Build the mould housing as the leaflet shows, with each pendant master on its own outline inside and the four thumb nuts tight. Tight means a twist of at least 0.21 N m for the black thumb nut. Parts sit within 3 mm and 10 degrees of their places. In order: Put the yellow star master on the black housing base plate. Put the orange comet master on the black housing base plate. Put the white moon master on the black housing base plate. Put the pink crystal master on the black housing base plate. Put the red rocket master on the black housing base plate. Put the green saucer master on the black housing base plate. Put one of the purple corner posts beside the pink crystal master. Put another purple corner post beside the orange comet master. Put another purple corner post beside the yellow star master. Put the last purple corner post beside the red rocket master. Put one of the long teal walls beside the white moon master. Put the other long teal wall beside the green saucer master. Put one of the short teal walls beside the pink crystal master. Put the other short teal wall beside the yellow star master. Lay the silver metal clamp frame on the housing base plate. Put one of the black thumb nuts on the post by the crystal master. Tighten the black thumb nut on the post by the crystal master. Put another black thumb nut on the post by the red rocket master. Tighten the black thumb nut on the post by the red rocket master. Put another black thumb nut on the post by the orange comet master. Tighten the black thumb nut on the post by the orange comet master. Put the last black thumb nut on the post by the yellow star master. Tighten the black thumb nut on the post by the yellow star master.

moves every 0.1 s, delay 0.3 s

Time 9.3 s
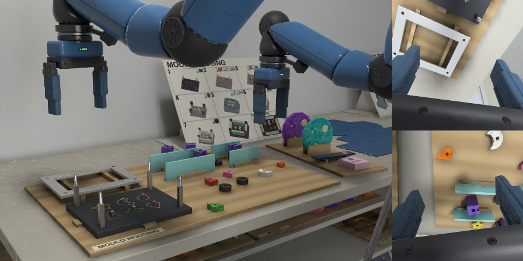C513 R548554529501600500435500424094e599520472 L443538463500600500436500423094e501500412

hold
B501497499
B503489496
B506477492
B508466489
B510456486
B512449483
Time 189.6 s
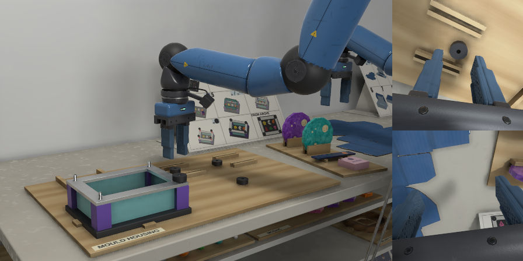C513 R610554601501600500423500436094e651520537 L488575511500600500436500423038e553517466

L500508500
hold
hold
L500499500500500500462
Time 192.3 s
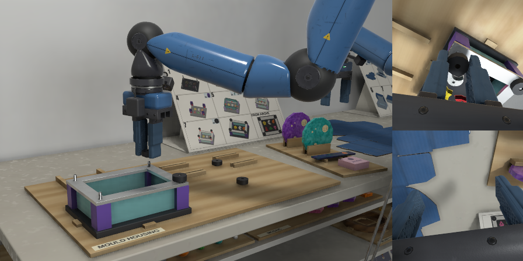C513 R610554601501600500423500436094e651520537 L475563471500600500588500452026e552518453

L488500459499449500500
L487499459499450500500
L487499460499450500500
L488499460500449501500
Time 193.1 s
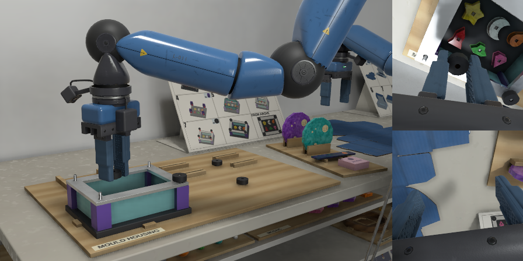C513 R610554601501600500423500436094e651520537 L464563436500600500550500587026e544515443

L499503496500494500500
hold
hold
hold
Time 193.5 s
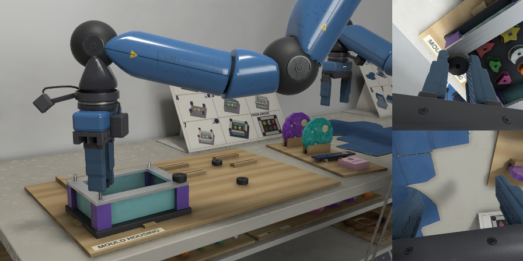C513 R610554601501600500423500436094e651520537 L461564427500600500514500599026e540513439

hold
L500501499
L499502499
L499503499
L500504500
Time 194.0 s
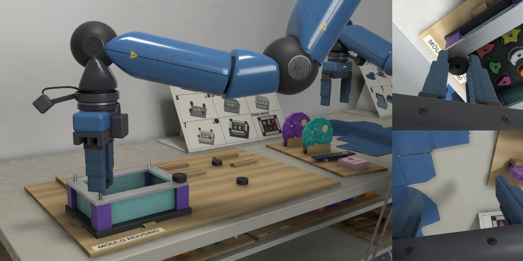C513 R610554601501600500423500436094e651520537 L461564427500600500513500599026e540513439

L501505500
L501505500
L500504500
L500503500
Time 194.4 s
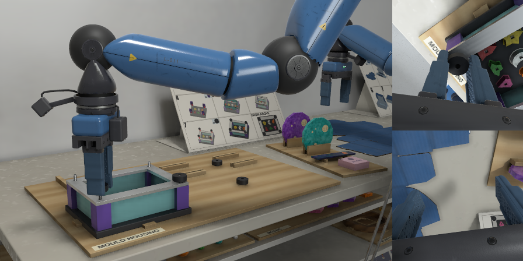C513 R610554601501600500423500436094e651520537 L461566427500600500513500599026e540513439

hold
L500501500
hold
hold
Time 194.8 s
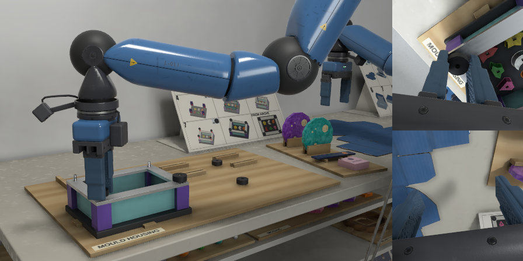C513 R610554601501600500423500436094e651520537 L461567427500600500513500599026e540513439

L500502500500524500500
L500502500500549500500
L500502500500558500500
L500502500500559500500
L500502500500558500500
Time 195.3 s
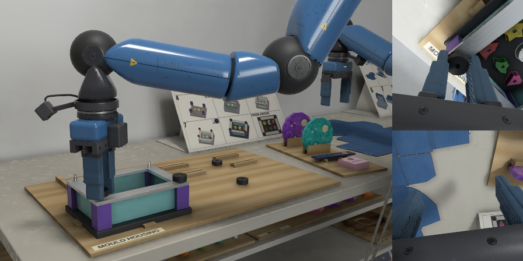C513 R610554601501600500423500436094e651520537 L461567427500600500537500593026e540513439

L500502500500559500500
L500502500500559500500
L500502500500559500500
L500502500500558500500
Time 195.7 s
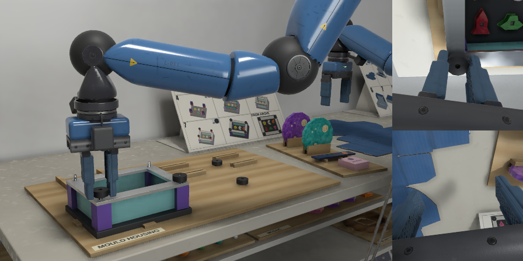C513 R610554601501600500423500436094e651520537 L461567427500600500595500531026e540513439

L500502500500558500500
L500502500500559500500
L500502500500559500500
L500502500500559500500
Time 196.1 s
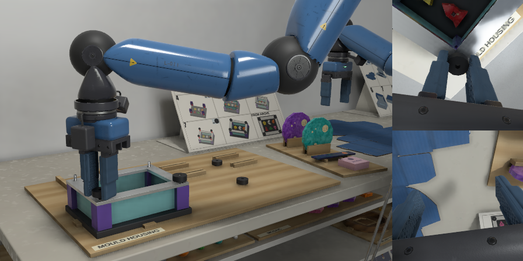C513 R610554601501600500423500436094e651520537 L461567426500600500584500446026e540513439

L500502500500559500500
L500502500500559500500
L500502500500558500500
L500502500500558500500
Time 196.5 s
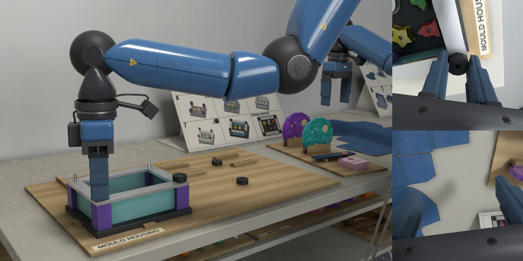C513 R610554601501600500423500436094e651520537 L461567426500600500511500401026e540513439

L500502500500559500500
L500502500500559500500
L500502500500559500500
L500502500500558500500
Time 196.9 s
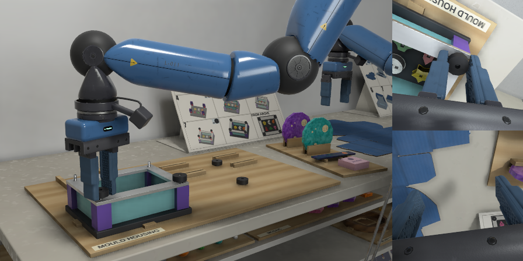C513 R610554601501600500423500436094e651520537 L461568426500600500430500428026e540513439

L500502500500559500500
L500502500500559500500
L500502500500558500500
L500502500499558500500
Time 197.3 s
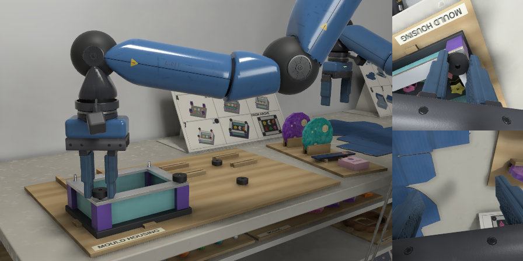C513 R610554601501600500423500436094e651520537 L461568427500600500400500509026e540513439

L500502500499555500515
L500502500500535500510
hold
hold
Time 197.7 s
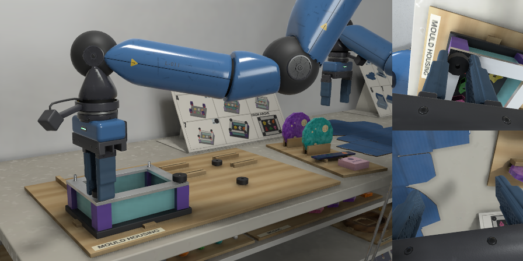C513 R610554601501600500423500436094e651520537 L461568427500600500443500582026e540513439

hold
hold
L500499500500497500500
L501499500500476500500
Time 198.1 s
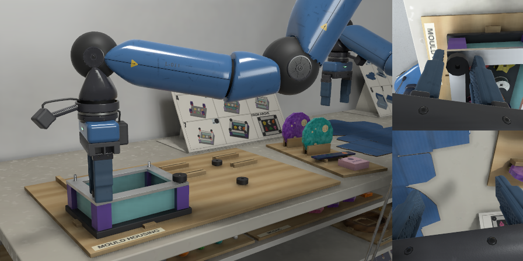C513 R610555601501600500423500436094e651520537 L461568427500600500460500592036e540513439

L501499499500454500500
L500499499500444500500
L499499500500442500500
L500499500500442500500
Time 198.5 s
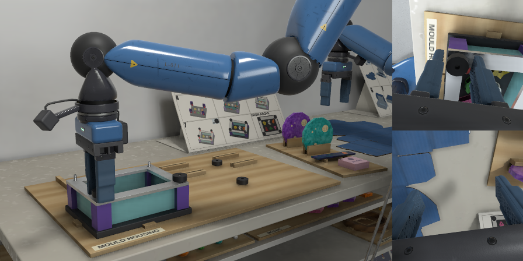C513 R610554601501600500423500436094e651520537 L461568427500600500438500579036e540513439

L500499500500442500500
L500499500500442500500
L500499500500442500500
L500500500500442500500
